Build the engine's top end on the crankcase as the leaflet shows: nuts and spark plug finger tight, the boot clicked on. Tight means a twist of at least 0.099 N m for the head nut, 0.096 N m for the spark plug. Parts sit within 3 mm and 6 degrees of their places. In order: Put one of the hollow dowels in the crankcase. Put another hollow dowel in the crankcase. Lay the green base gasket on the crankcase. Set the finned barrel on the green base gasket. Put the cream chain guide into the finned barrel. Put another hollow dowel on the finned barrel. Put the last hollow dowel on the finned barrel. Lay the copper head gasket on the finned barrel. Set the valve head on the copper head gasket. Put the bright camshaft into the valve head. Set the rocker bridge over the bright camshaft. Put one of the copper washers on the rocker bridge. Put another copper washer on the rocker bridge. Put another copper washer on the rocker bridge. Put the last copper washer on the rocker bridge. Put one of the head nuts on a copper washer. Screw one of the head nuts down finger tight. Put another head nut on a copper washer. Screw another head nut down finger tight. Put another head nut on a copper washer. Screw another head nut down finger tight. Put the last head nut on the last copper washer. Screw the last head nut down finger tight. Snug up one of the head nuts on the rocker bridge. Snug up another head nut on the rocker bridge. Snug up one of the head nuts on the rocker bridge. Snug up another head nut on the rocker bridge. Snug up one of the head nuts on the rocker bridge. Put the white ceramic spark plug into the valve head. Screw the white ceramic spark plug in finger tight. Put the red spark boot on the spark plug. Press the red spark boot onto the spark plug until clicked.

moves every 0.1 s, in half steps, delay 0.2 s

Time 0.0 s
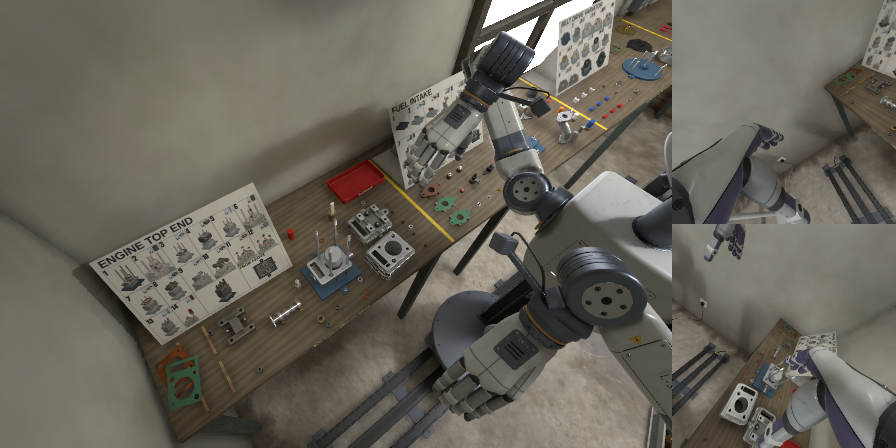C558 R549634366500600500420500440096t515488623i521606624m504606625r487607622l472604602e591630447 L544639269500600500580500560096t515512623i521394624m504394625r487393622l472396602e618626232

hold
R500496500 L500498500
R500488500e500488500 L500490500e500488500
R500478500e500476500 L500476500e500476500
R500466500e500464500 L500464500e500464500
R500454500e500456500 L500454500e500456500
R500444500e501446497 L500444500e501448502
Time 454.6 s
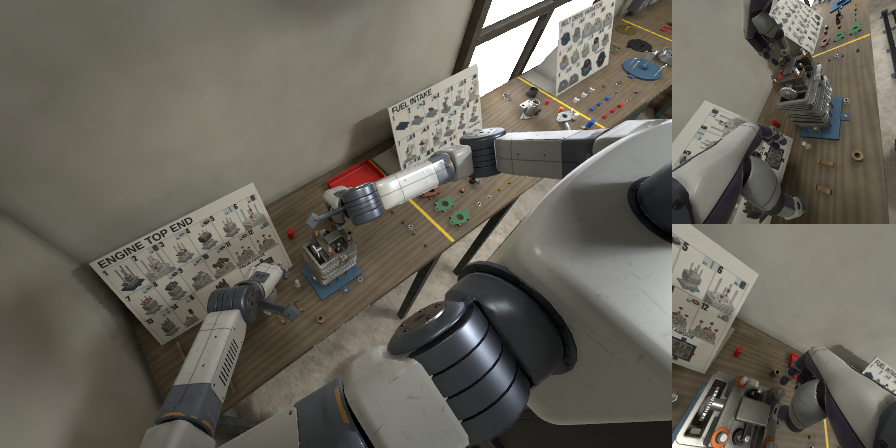C558 R493683366500600500460500592015t514526624i515568626m507543568r490541561l478540554e578638381 L456697321500600500478500403082t515502624i524405625m506405625r490460566l479461559e448612225

R501494501500422500500m500500502r500500502l500500502e550464555
R501496501500400500500r499501502l500500501e558450564
R501498501500390500500m499501502e558442564
R501498499500388500500r500501501e548438556
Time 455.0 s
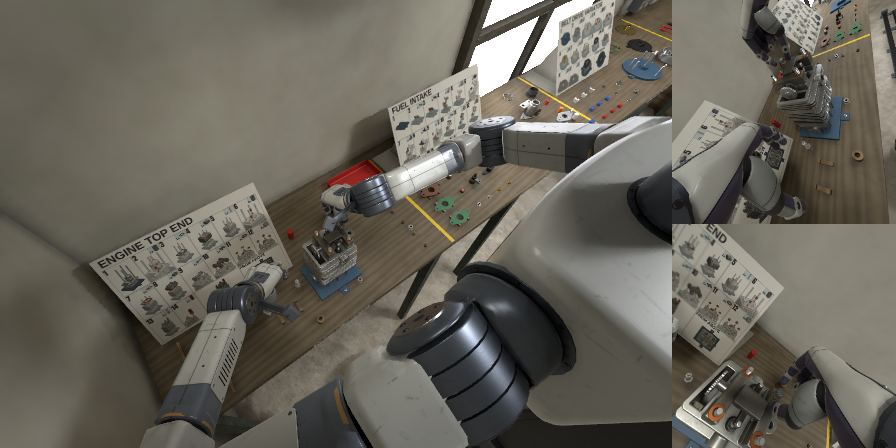C558 R493683366500600500429500571014t515527625i515568626m507543573r490539565l479539559e583635387 L456697321500600500478500403082t515502624i524405625m506405625r490460566l479461559e448612225

R500498500497390500500e531430550
R500498500497394500500e512424541
R499498501499406501500
R499498501499416501500
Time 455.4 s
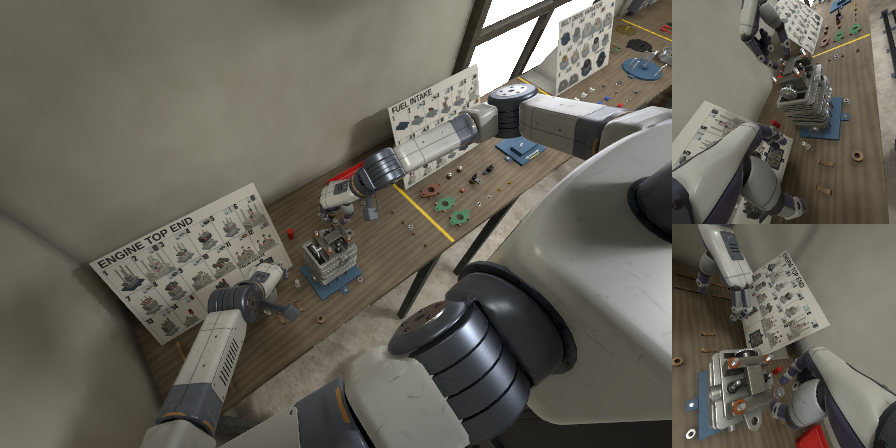C558 R493683366501600501400501506014t515527625i515568626m506544574r490540566l479539559e592623398 L456697321500600500478500403082t515502624i524405625m506405625r490460566l479461559e448612225

R499500501499422501500
R499498501497422500500
R499498501497422500500
R497498500499414501500
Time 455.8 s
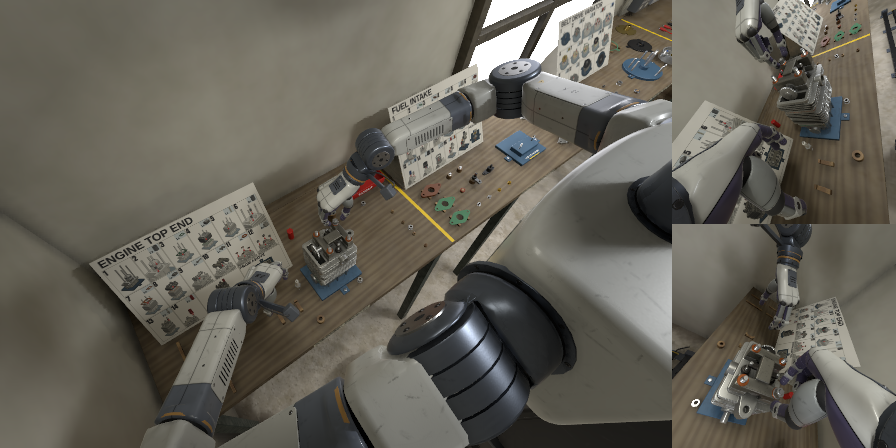C558 R493682366501600501409501458014t515527625i515568626m506544574r490540566l479539559e589612402 L456697321499600500478500403082t515502624i524405625m506405625r490460566l479461559e448612225

R499502499500402500500
R499502499500392500500
R499500499500388500500
R500502497500388500500e397490441
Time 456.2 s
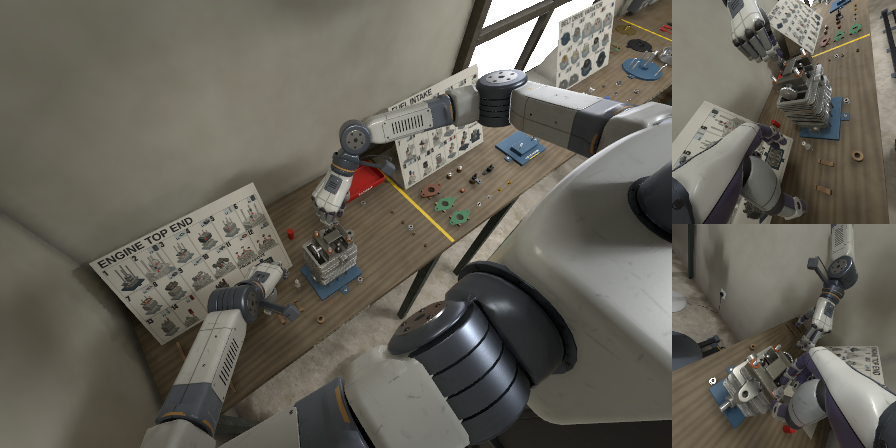C558 R493682366500600501445501416014t515527625i515568626m506544574r490540566l479539559e582615398 L456697321499600500478500403082t515502624i524405625m506405625r490460566l479461559e448612225

R501504499500386500500e390480431
R501506499501398499500i500501500e401480428
R500504500501418499500i500503500e424486437
R500504500503446497500
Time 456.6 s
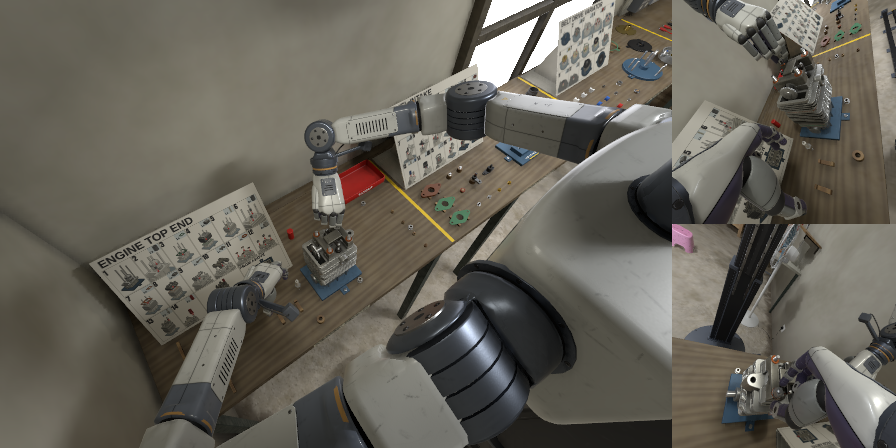C558 R493683366499600499524499403013t515527625i515565625m506544574r490540566l479539559e563614387 L456697321500600500478500403082t515502624i524405625m506405625r490460566l479461559e448612225

Ri500504501
R501502501i500505501
Ri500501500
Ri500499500
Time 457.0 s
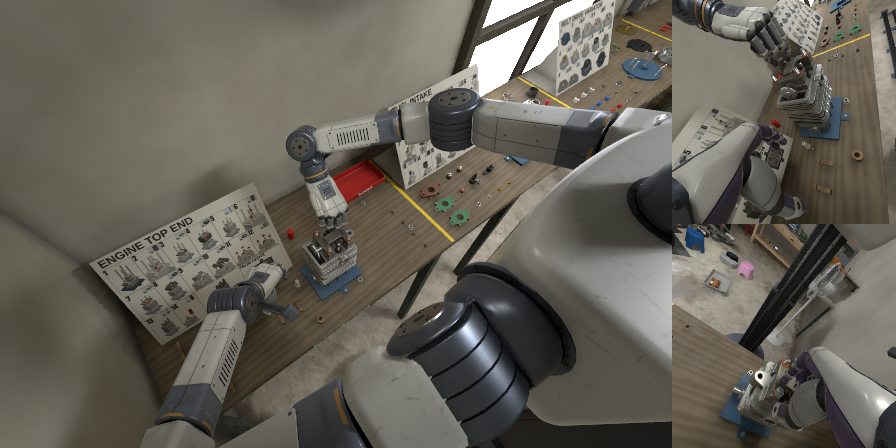C558 R493683366500600500553500415014t515527625i515568625m506544574r490540566l479539559e553612378 L456697321500600500478500403082t515502624i524405625m506405625r490460566l479461559e448612225

R500500500500498500500t500506500i500495500
hold
Rt500506500i500495500
Rt500505500i501494500
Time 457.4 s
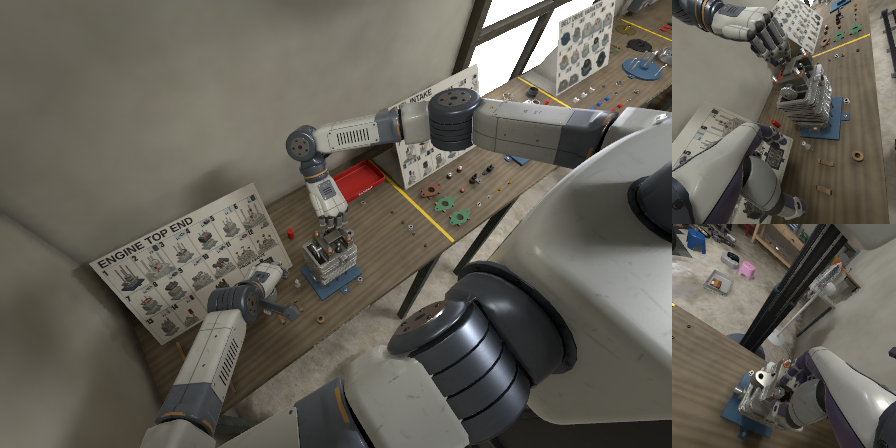C558 R493683366500600500553500415011t515529625i515566626m506544574r490540566l479539559e553612378 L456697321499600500478500403082t515502624i524405625m506405625r490460566l479461559e448612225

Rt500505500
Rt500503500i501494500
Rt500502499i500497499
Rt501511496i501490496m500500499r500500499l500500499
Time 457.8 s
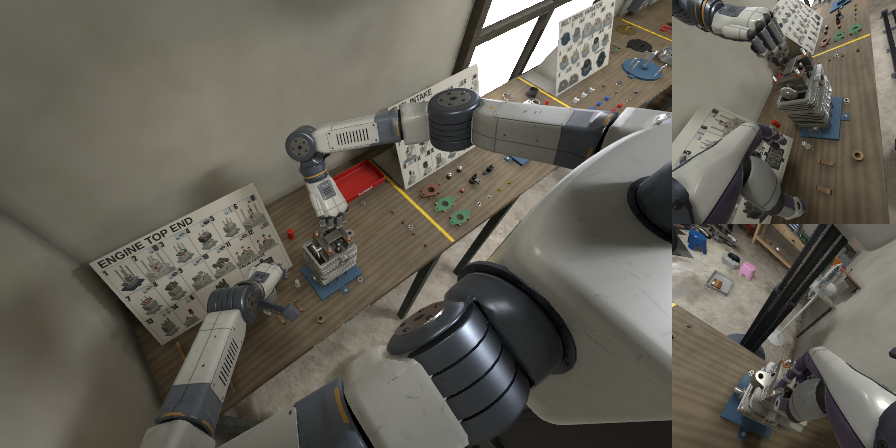C558 R493683366500600500554500416003t515534625i516560626m506544574r490540566l479539559e552612378 L456697321500600500478500403082t515502624i524405625m506405625r490460566l479461559e448612225

Rt502521492i503482492m501500497r500500497l500500497
Rt503527489i505476489
R500500500500504500500m500500497r500500497l501500497
R500500500500520500500m500500497r500500497l501501498
R500500500500544500500m500500497r500500497l501501498
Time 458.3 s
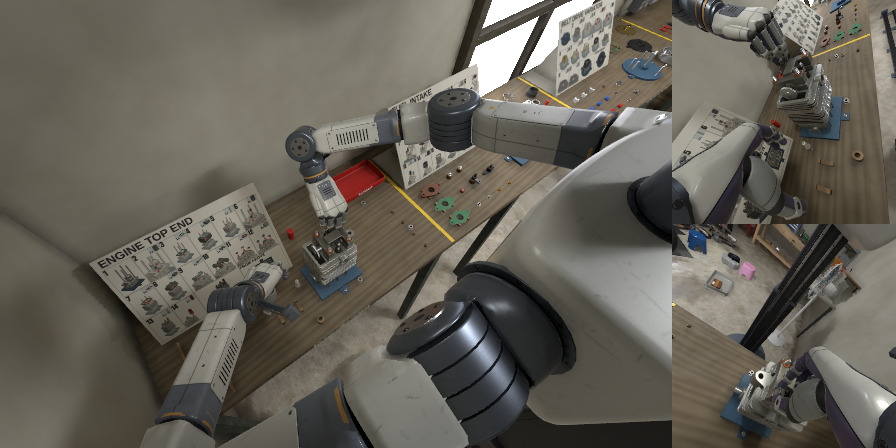C558 R493683366500600500554500416000t515536624i516558625m507544572r490540564l479539557e552612378 L456697321500600500478500403082t515502624i524405625m506405625r490460566l479461559e448612225

R500500500501572501500m500500497r500500497l500500498
R500500500501594501500e589514570
R500500500499608501500m500500497r500501497l500500498e602512572
R500500500499612501500e606508565
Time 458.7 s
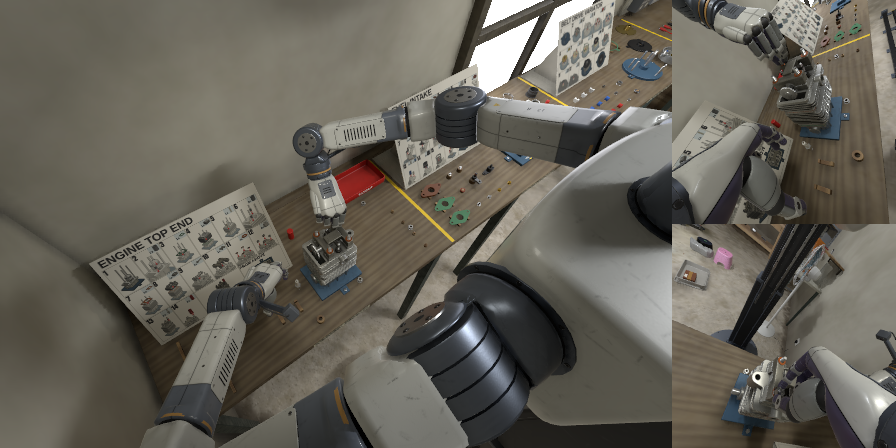C558 R493683366500600500537500407000t515536624i516558625m507544569r490540561l480540555e558614383 L456697321500600500478500403082t515502624i524405625m506405625r490460566l479461559e448612225

R500500500499612501500e601504553
R500500500499610501500m500500497r499501498l500501499e591492546
R500500500499600501500
R500500500499588501500
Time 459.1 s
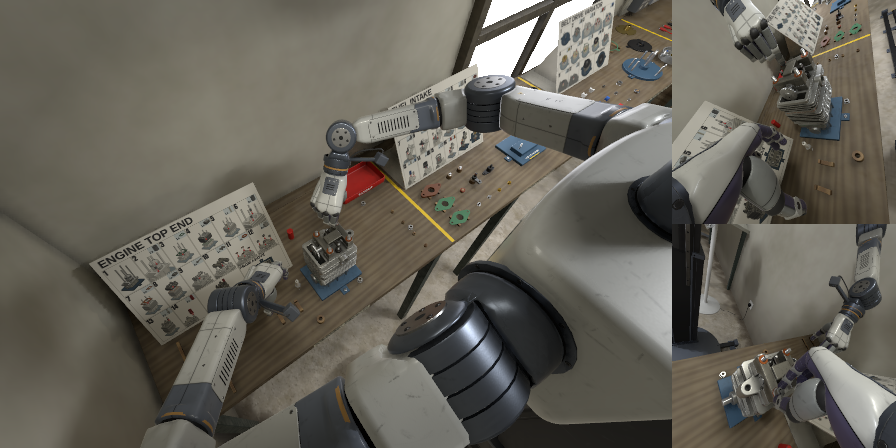C558 R493683366500600501461501408000t514536624i516558625m507544566r490541558l479540552e577615396 L456697321500600500478500403082t515502624i524405625m506405625r490460566l479461559e448612225

R499500501500580500500m500501499r500501499l499501499e534484518
R500500500500576500500e527498510
R500500500500574500500
R500502500500578500500
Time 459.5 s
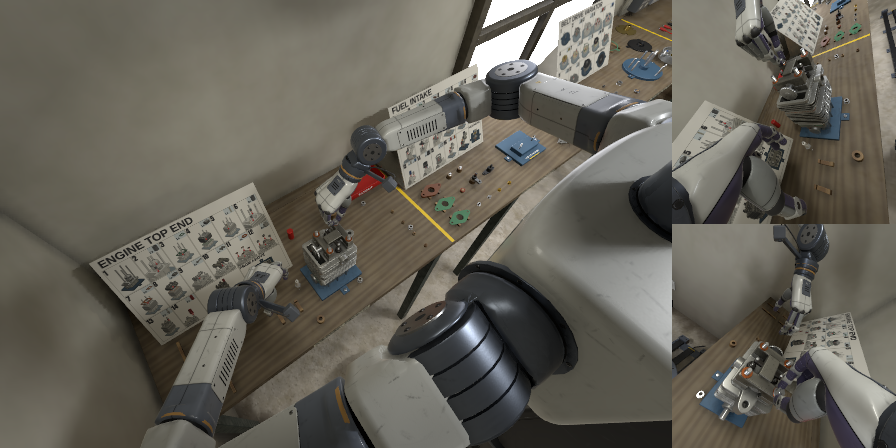C558 R493683366500600500419500441000t514536624i516558625m507544563r490542557l479541551e588612401 L456697321499600500478500403082t515502624i524405625m506405625r490460566l479461559e448612225

R500502500500588500500
R500500500500600500500
R499500501501608501500t507525490
R499500501501612501500
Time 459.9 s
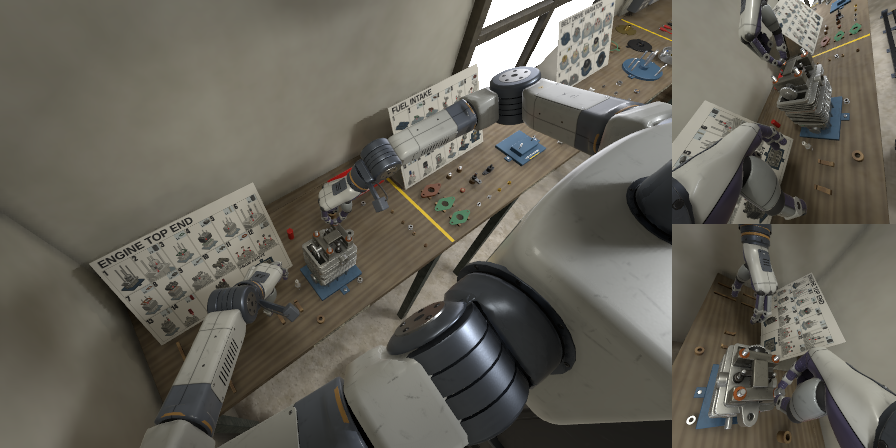C558 R493683366501600500400501495000t513537624i516558625m507545563r490543556l478542551e591617400 L456697321500600500478500403082t515502624i524405625m506405625r490460566l479461559e448612225

R499500499503612500500e445560439
R499500499501612499500e432550435
R499500499501594499500e436536442
R499498499501570499500
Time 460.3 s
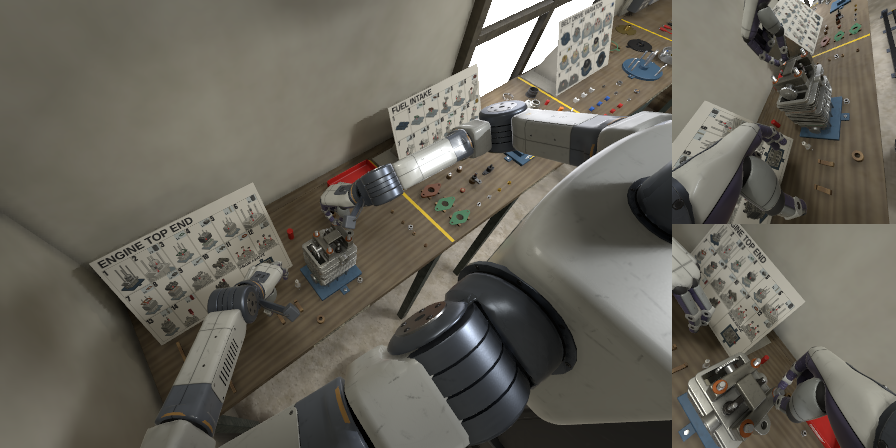C558 R493683366499600499421500561000t514536624i516558625m507545563r490543556l478542551e587631391 L456697321499600500478500403082t515502624i524405625m506405625r490460566l479461559e448612225

R499498499501540499500
hold
hold
hold
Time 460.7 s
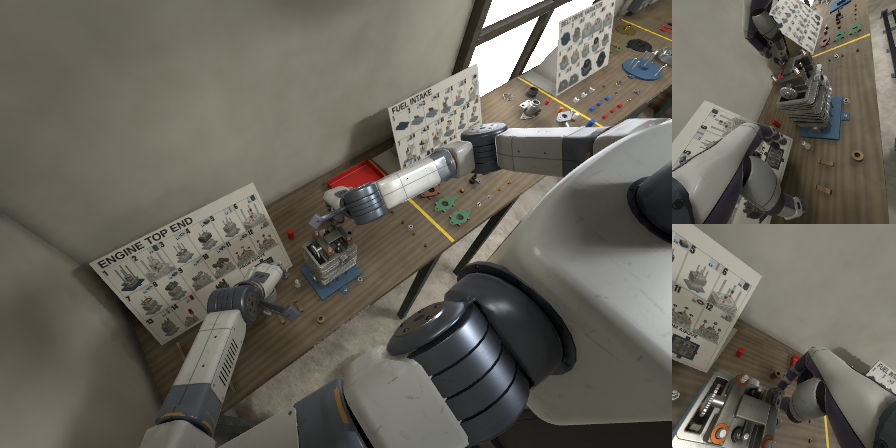C558 R493683366499600500459499591000t514536624i516558625m507545563r490543556l478542551e578637383 L456697321500600500478500403082t515502624i524405625m506405625r490460566l479461559e448612225

hold
Rt503513496i502488496
Rt499500500i500499500
Rt500498500i500502500
Rt501496500i500504500
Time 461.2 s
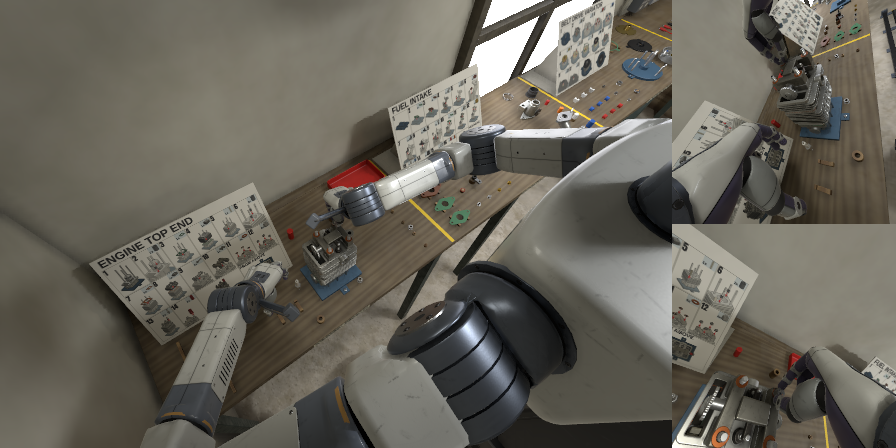C558 R493683366500600500461499592001t513536624i516558625m507545563r490543556l478542551e577637382 L456697321500600500478500403082t515502624i524405625m506405625r490460566l479461559e448612225

Rt501491500i499508500m500500502r500499502l500499501
Rt501491500i499509500m500498507r500497503l501497503
Rt501495500i499504500m500499504r500498506l500499504
Ri500501500m500499506r500499504l501499503
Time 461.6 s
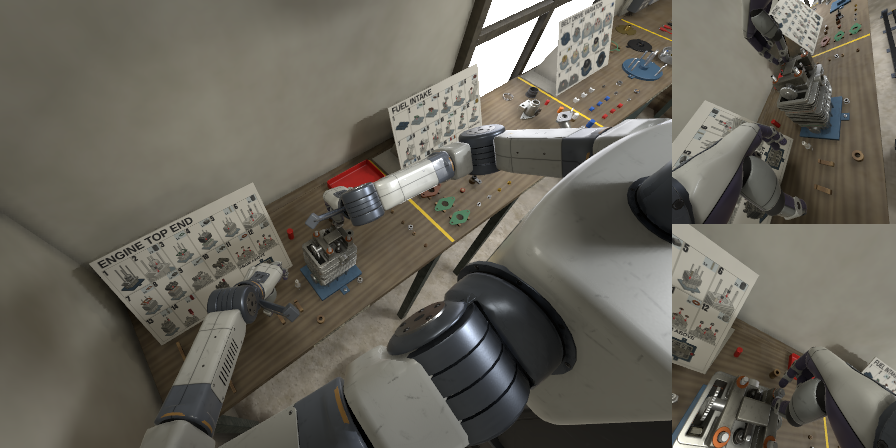C558 R493683366500600500460499592011t514529625i515565625m507545564r490542557l478541551e577637382 L456697321500600500478500403082t515502624i524405625m506405625r490460566l479461559e448612225

R500500500499490499500t502500500m500500505r500500503l501500505
R500498500499470499500m499500505r500500502
R499498501500442500500r500500502l500500504
R500498503500414500500m500500502r500500502e554460556
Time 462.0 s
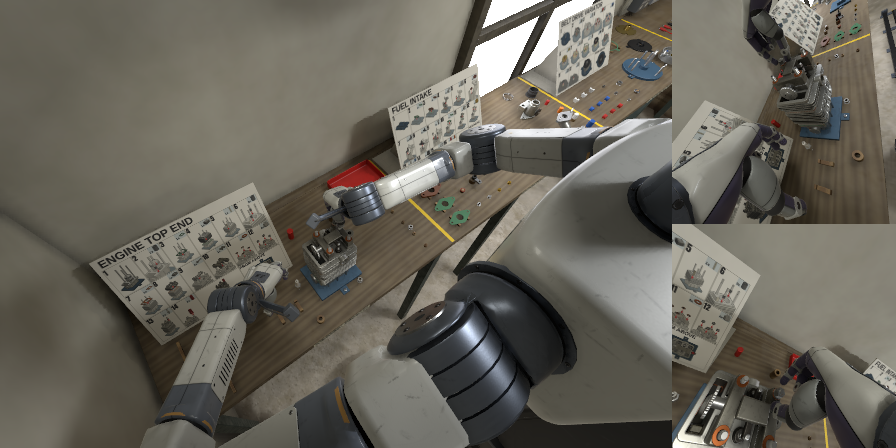C558 R493683366500600500457500590015t515526624i515568625m507544572r490540562l479539557e577637382 L456697321500600500478500403082t515502624i524405625m506405625r490460566l479461559e448612225

R500496503500396500500r500500502e562446565
R503498503500390500500m500500501r500500502e558438564
R501500501499390501500e547436555
R500500500497390500500
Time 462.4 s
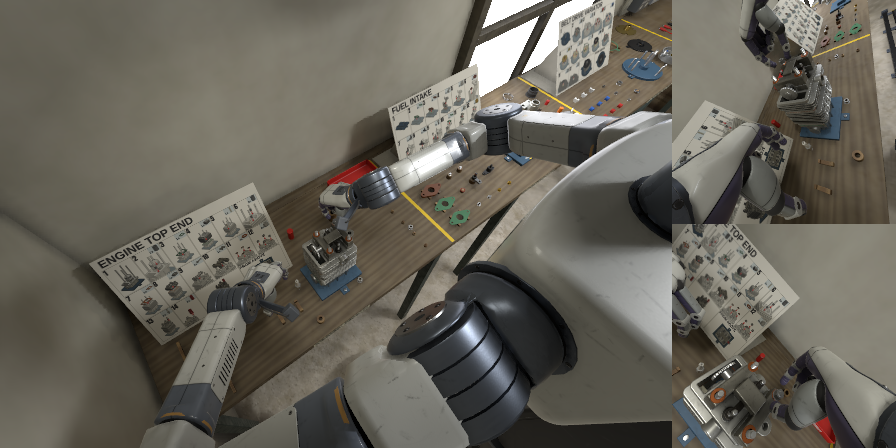C558 R493683366501600501421500561015t515526624i515568625m506543574r490540564l478539559e586630391 L456697321500600500478500403082t515502624i524405625m506405625r490460566l479461559e448612225

R499498499497398500500
R497498500499410501500
R497498503499420501500
R498498504499426501500
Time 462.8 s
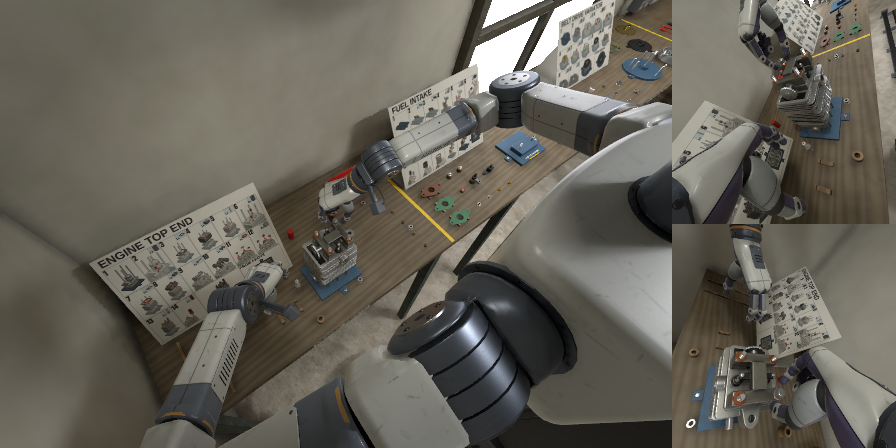C558 R493683365501600501401501487015t516526624i515568625m506543574r490540566l478540560e591617400 L456697321499600500478500403082t515502624i524405625m506405625r490460566l479461559e448612225

R500498503497426500500
R499498499497422500500
R499500499499414501500
R499500499500404500500
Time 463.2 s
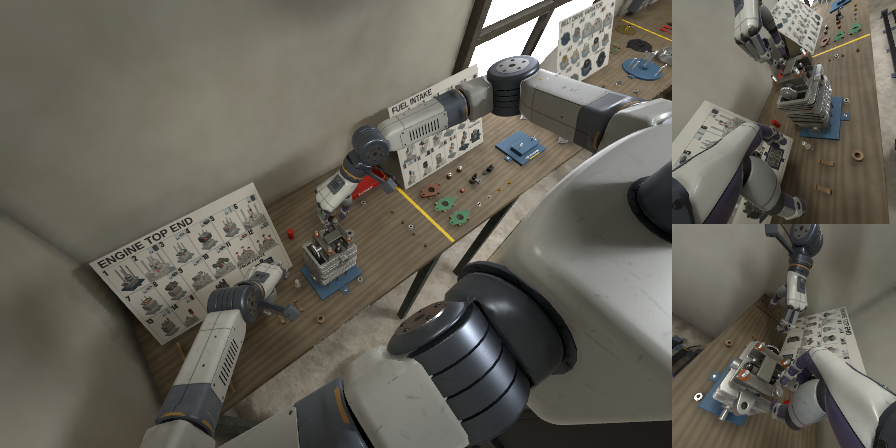C558 R493683366501600501419501441015t516526624i515568625m506543574r490540566l478540560e587610402 L456697321499600500478500403082t515502624i524405625m506405625r490460566l479461559e448612225

R499500499500394500500
R499498496500390500500e405500450
R500500497500388500500e397490441
R501502501500388500500e393484431
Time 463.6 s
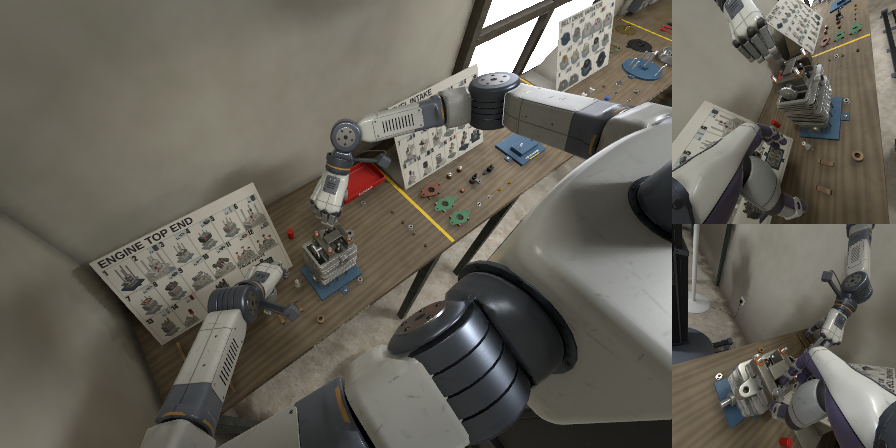C558 R493682366500600500470500405015t515526624i515568625m506543574r490540566l478540560e577615396 L456697321499600500478500403082t515502624i524405625m506405625r490460566l479461559e448612225

R501504501501398499500e404486429
R500504503501418499500e424488437
R500504503503446497500e451490455
Re475494477
